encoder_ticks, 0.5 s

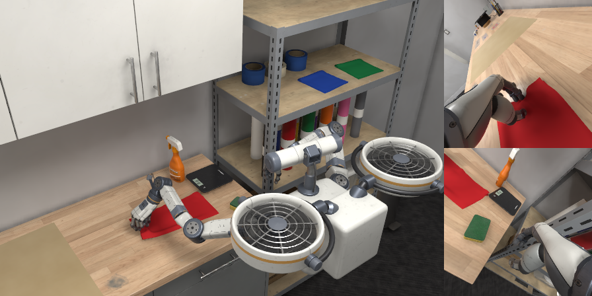R joints 115 41 -76 140 88 -99 96, 316 -71 1060, 0 0 -100, 100 5 0, 32, tips 15 24 125, 23 70 126, 6 70 125, -10 40 66, -22 39 60. L joints 63 48 -41 65 23 -102 80, 517 472 925, 1 -1 -100, -9 -100 1, 20, tips 15 -26 125, 24 -59 126, 6 -63 125, -10 -40 66, -21 -39 59. Torso joints 530. Camera -921 1076 2326, 68 -48 -55, -58 -81 0
3358,2511,1181,3643,3053,920,3139,32,15,24,125,23,70,126,6,70,125,-10,40,66,-22,39,60,2765,2592,1582,2785,2313,887,2962,20,15,-26,125,24,-59,126,6,-63,125,-10,-40,66,-21,-39,59,530

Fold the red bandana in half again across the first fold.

3358,2509,1181,3640,3053,919,3138,32,15,23,124,23,70,126,6,70,125,-10,40,65,-21,39,59,2763,2590,1580,2780,2312,890,2961,2,15,-36,124,24,-49,125,6,-54,125,-10,-41,66,-21,-40,59,530
